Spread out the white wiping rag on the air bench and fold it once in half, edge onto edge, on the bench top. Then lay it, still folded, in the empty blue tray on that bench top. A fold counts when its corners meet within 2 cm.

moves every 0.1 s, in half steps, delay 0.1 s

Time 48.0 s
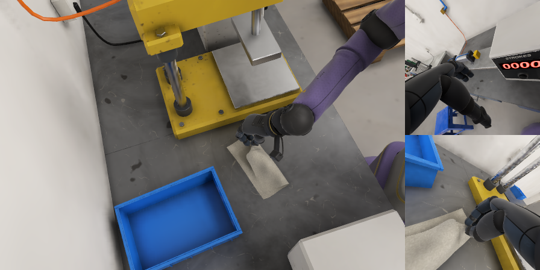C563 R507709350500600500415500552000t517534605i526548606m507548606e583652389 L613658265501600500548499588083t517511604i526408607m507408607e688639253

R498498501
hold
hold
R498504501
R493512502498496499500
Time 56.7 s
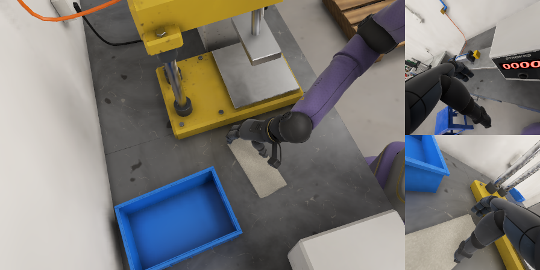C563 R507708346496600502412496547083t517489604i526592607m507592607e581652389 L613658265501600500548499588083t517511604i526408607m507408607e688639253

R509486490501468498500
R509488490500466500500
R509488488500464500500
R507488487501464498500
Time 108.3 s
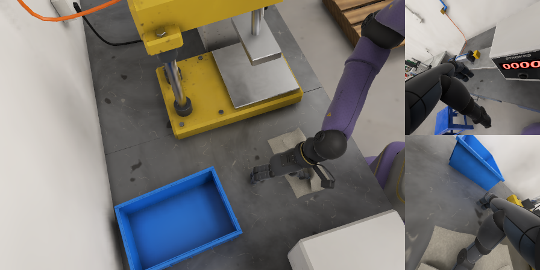C563 R527721326501600500400501501083t517469590i526613592m507613592e585653389 L613658265501600500548499588083t517511604i526408607m507408607e688639253

hold
hold
R499470502i500499500
R499444502t500503503i500493505m500493505
R509442506500494500500t500510510i500488510m500488510e488482528
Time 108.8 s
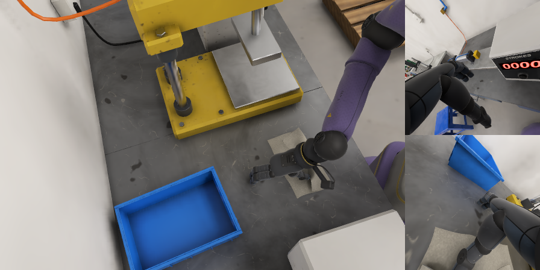C563 R526717326501600500400501501083t517469590i526613592m507613592e585652391 L613658265501600500548499588083t517511604i526408607m507408607e688639253

R519456513499490502500t500511510i500488509m500488509
R524466519501488502500i500488508m500488508
R530472520501486502500t500505503i500487507m500487507
R533480523499482502500t500505502i500488505m500488505
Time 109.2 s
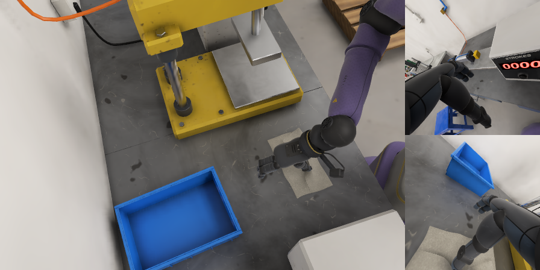C563 R530708329500600500400500494083t517480600i526598603m507598603e585648399 L613658265501600500548499588083t517511604i526408607m507408607e688639253

R534488528499478504500t500505502i500488502m500488502
R536496528499478504500t500508503i500488500m500488500
R536500528499478504500t500507503i500488500m500488500
R536502528499478504500t500510503i500488500m500488500
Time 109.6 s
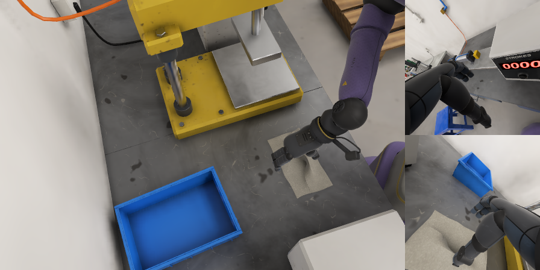C563 R537706334498600500402498478079t517487603i526582606m507582606e588641409 L613658265501600500548499588083t517511604i526408607m507408607e688639253

R534502528499480504500t500509502i500488500m500488500e507470537
R523502516499488502500t500507501i500488500m500488500
Rt500513500i500488500m500488500
Rt500513500i500495500m500495500
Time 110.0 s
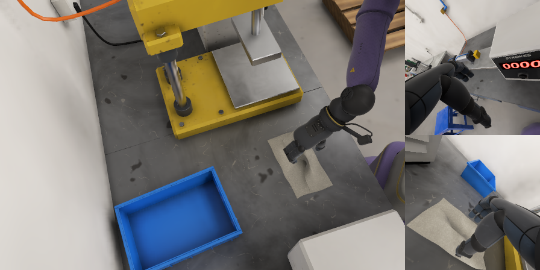C563 R543707339496600499406495467054t517498605i526567607m507567607e589637414 L613658265501600500548499588083t517511604i526408607m507408607e688639253

Rt500512500i500495500m500495500
Rt500512500
Rt500504500i500499500m500499500
Rt500510499i500492498m500496499
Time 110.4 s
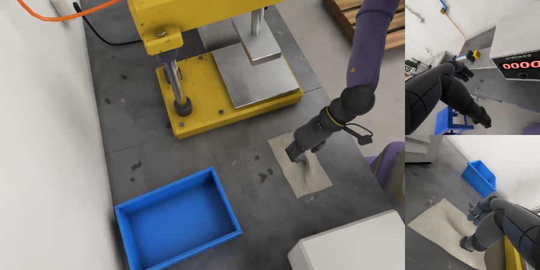C563 R543707339496600499406496467033t517513606i526561607m507561607e589637414 L613658265501600500548499588083t517511604i526408607m507408607e688639253

Rt500504500i500499500m500499500
Rt500504500i500501500m500501500
R504500501t500503500i500499500m500501500
R507512498500498500500t500502500i500499500m500501500
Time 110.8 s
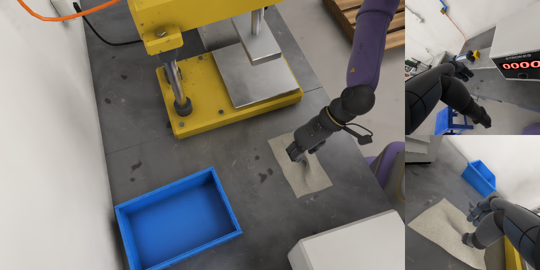C563 R543707339496600499406496467026t517518605i526560606m507560606e590637414 L613658265501600500548499588083t517511604i526408607m507408607e688639253

R508524494t500499500i500502500m500503500
R507526496498498499500t500496500i500505500m500505500
R505524497i500505500m500505500
R504524501
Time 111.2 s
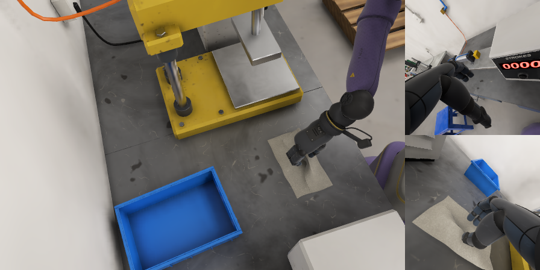C563 R544713338496600498406496466030t517517605i526563606m507563606e591640412 L613658265501600500548499588083t517511604i526408607m507408607e688639253

R504522501t500502500i500499500m500500501
R504512501t500508499i500495499m500497500
R506502502t500504500i500496500m500496500
R507500504499500502500t501507499i500495499
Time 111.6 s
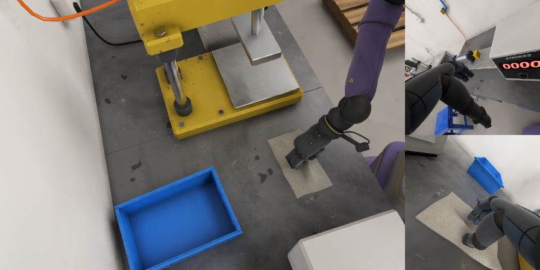C563 R544716337496600498406496465027t517520605i526562606m507562606e592641411 L613658265501600500548499588083t517511604i526408607m507408607e688639253

R509500504t502517496i500488497m500494499
R509500504499500504500t500501500i500498500m500499500
R507500504t501509498i500492497m500496499
R507498504t502519493i500484494m500492498
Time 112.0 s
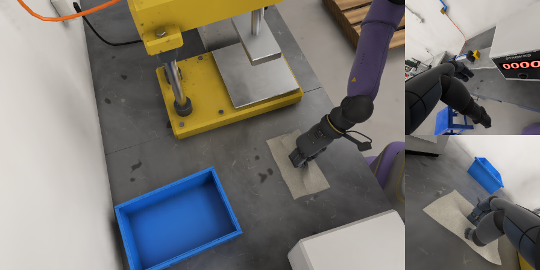C563 R546717338495600497406494465012t518529603i526557605m507557605e594641411 L613659265501600500548499588083t517511604i526408607m507408607e688639253

R507498504499500502500t504529485i500476488m500487496
Rt503524487i500480490m500490497
R504496501499500502500t502518491i500484493m500493498
Rt501512495i500488495m500496499
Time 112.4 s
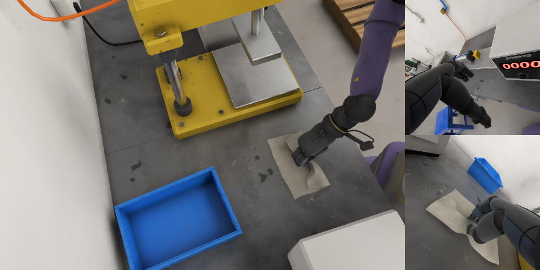C563 R546717338494600497406493465000t518538601i526550604m507550604e596641411 L613658265501600500548499588083t517511604i526408607m507408607e688639253

R502498501t501516493i500485493m500493498
Rt501513494i500487494m500494498
Rt503522488i500480489m500490496
Rt503526485i500478487m500488495
Rt503526484i500478487
Rt503527484i500477487m500488495
R505490503501500498500i500477486m500487494
R511476505503500495500t504528483
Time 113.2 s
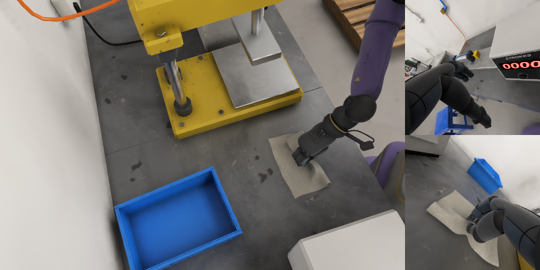C563 R546716338494600497406493465000t518538602i526549606m507549606e596641412 L613658265501600500548499588083t517511604i526408607m507408607e688639253

R511466505504500493500i500477485e479480515
R510464503502500492500i500476485e475480516
R504464501502500494500
R496464499m500487494
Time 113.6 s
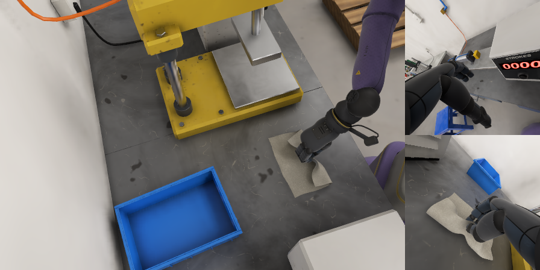C563 R548710339499600499406499465000t518538603i526549606m507549606e591637415 L613659265501600500548499588083t517511604i526408607m507408607e688639253

R485468494
R476478489
R478486490t504529482m500486493
R491492496
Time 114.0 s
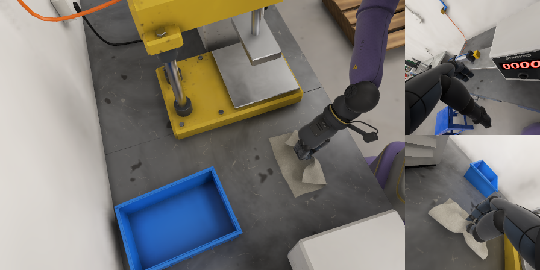C563 R544705338500600499406499465000t518538603i526548606m507548606e587636415 L613658265501600500548499588083t517511604i526408607m507408607e688639253

hold
hold
Ri500476484
hold
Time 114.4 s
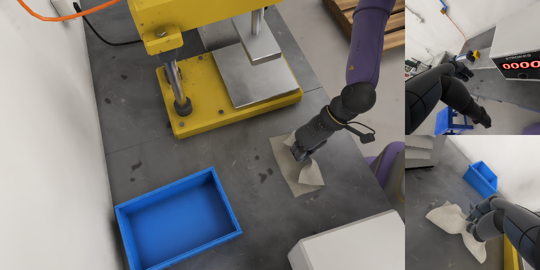C563 R543704337500600499406499465000t518538603i526548606m507548606e587636415 L613658265501600500548499588083t517511604i526408607m507408607e688639253

hold
R492506498
R481514495
R479518492
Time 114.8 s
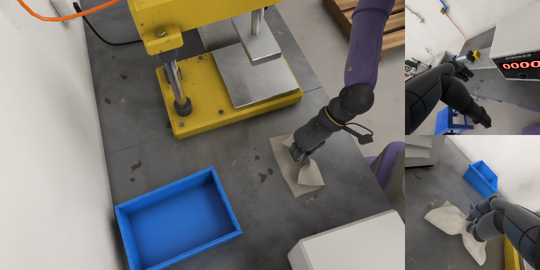C563 R541706337499600500406499465000t518538603i526548606m507548606e586637414 L613658265501600500548499588083t517511604i526408607m507408607e688639253

R481520493
R485522496500502500500
R488524497
R491524496500504500500
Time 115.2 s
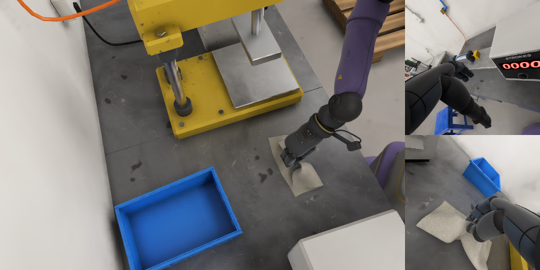C563 R537712336500600500406500466000t518538603i526548606m507548606e584640410 L613658265501600500548499588083t517511604i526408607m507408607e688639253

R495522497502506501500
R498512499500506500500
hold
R502496501500500500500
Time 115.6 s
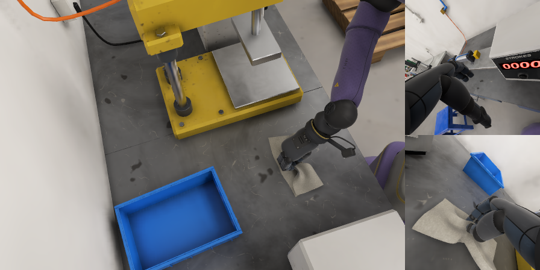C563 R536715335500600500405500469000t518538603i526548606m507548606e585642408 L613658265501600500548499588083t517511604i526408607m507408607e688639253

hold
hold
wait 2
R502506501499500502500
R500514500t504528483i500476485e500504494
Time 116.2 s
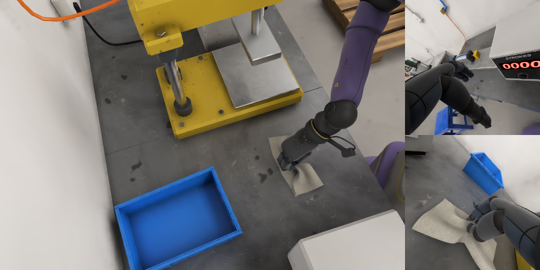C563 R536715335500600500405500469000t518538603i526548606m507548606e585642407 L613658265501600500548499588083t517511604i526408607m507408607e688639253

R502510501499500502500t502520490i500482490m500491496e497502495
Rt500503499i500496497m500500499
Rt499489502i500505500m500506500
Rt499487502i500507500m500507500
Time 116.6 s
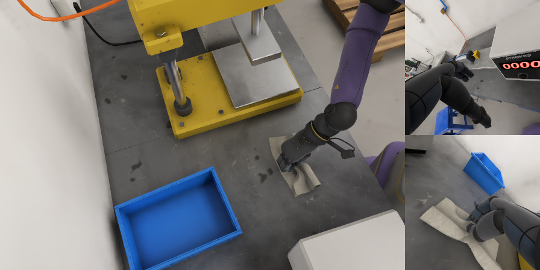C563 R536717335499600500405499469000t518537603i526549606m507549606e585642407 L613658265501600500548499588083t517511604i526408607m507408607e688639253

Rt499486503i500507501m500507501
Rt499487502i500506501m500506501
Rt499488502
Rt499486501i500506500m500504500
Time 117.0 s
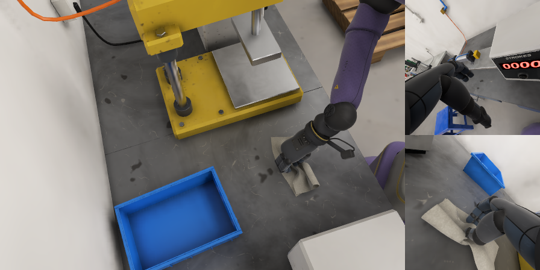C563 R536716335499600499405499469014t517527605i526556606m507556606e585642407 L613658265501600500548499588083t517511604i526408607m507408607e688639253

R501504502t500487501i500503500m500502500
R499504502t500486500i500504500m500504500
R499504504t501488500
R499504504t501488500i500506500m500506500
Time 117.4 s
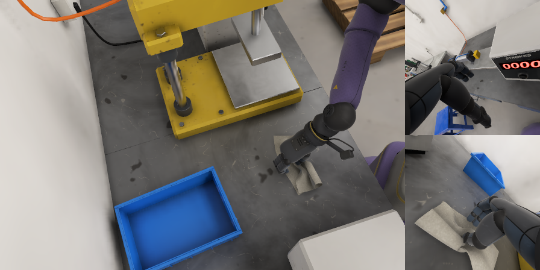C563 R535716334499600500405499469029t516516605i526561606m507561606e584642407 L613658265501600500548499588083t517511604i526408607m507408607e688639253

R499502502
R499502502t501490500i500506500m500506500
R499502502
R499502502t501492499i500506500m500506500
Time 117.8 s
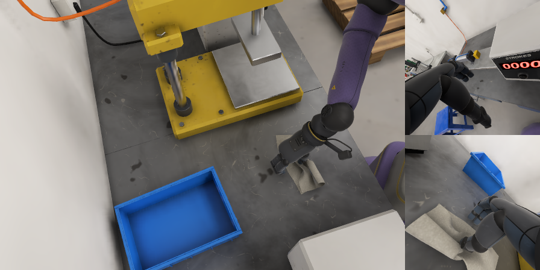C563 R534717334499600500405499469046t517506605i526567606m507567606e583642406 L613658265501600500548499588083t517511604i526408607m507408607e688639253

R498502501t500495499
Rt500494499i500507500m500507500
R500500500t500496500
R500500500t500498501i500503500m500503500
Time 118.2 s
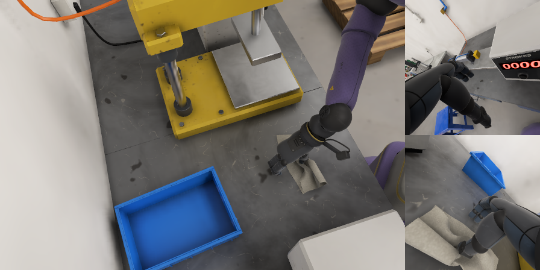C563 R533717334499600500405499469059t517499604i526574607m507574607e583643406 L613658265501600500548499588083t517511604i526408607m507408607e688639253

R499498502t500501501
R501494502t500503501
R503472503500500500500t500504501
R502448501t500504500
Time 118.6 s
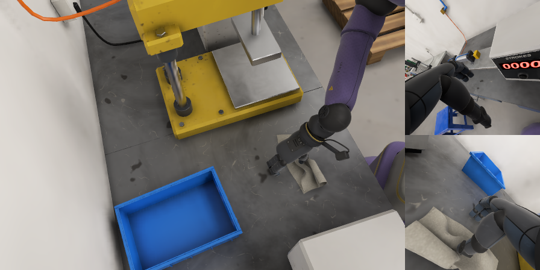C563 R533716334499600500405499469060t517500605i526575606m507575606e582642407 L613658265501600500548499588083t517511604i526408607m507408607e688639253

R502436501t500504500
R502438501501500498500
R502460501
hold
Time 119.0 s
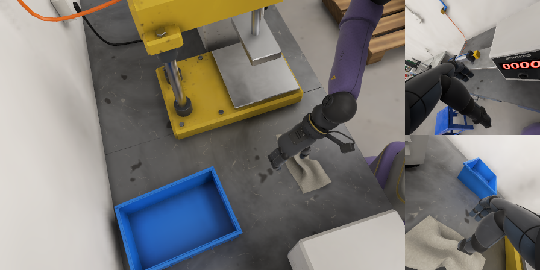C563 R533703334500600500405500469056t517504606i526575606m507575606e579638410 L613658265501600500548499588083t517511604i526408607m507408607e688639253

hold
hold
R506496502500516500500t500489500i500512500m500512500
R508496502500532500500t500484498i500518499m500518499e528528480
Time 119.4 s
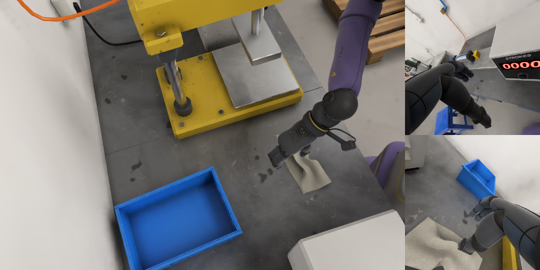C563 R533703334501600500404501473061t517501606i526578607m507578607e581639410 L613658265501600500548499588083t517511604i526408607m507408607e688639253

R508496502499538502500i500515499m500515499e532532473
R507498504499538502500t500493498
R507498504500538500500
R507498504500538500500
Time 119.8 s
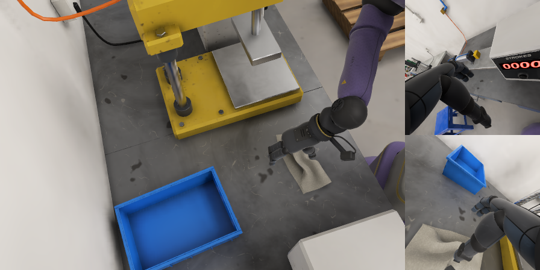C563 R534703335500600500400500502083t517488604i526593606m507593606e588646403 L613658265501600500548499588083t517511604i526408607m507408607e688639253

R507498504500536500500
R507498504500536500500
R507496504502538501500
R507496504502538501500e516522463
